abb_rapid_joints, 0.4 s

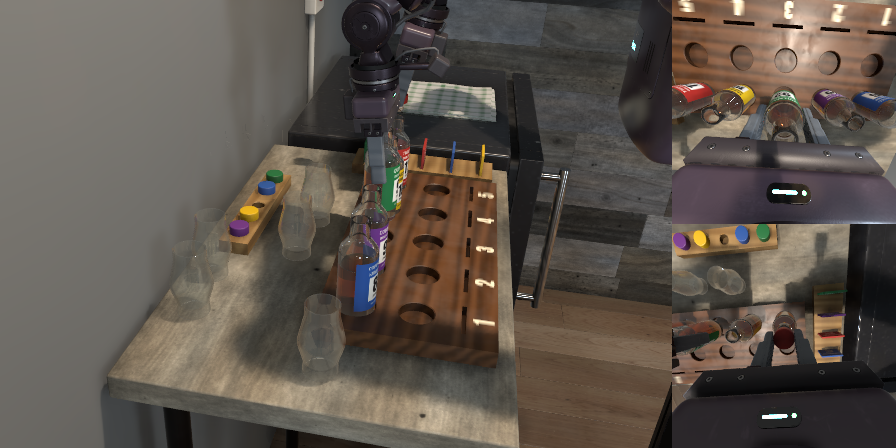R joints 124 51 -119 124 -72 5 160, 447 -204 1050, 20 0 -98, 0 -100 0, 29. L joints 122 -2 -130 92 -47 39 2, 447 -20 1000, -14 0 -99, 3 100 0, 50. Torso joints 780. Base. Camera 351 894 1414, 15 -86 -49, -98 -19 4
T_ROB_R: MoveAbsJ [123.9,51.0,-119.4,123.5,-72.4,4.9,160.0], vmax, fine, tool0;
T_ROB_R: g_MoveTo 28.7;
T_ROB_L: MoveAbsJ [121.9,-1.7,-130.5,91.6,-47.2,38.9,1.9], vmax, fine, tool0;
T_ROB_L: g_MoveTo 50.0;
Set_torso [779.7];
Set_base [0.0,0.0,0.0];

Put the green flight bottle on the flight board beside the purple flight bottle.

T_ROB_R: g_MoveTo 0.0;
T_ROB_L: MoveAbsJ [119.7,-4.1,-132.8,90.1,-45.4,37.8,-3.6], vmax, fine, tool0;
T_ROB_L: g_MoveTo 40.0;
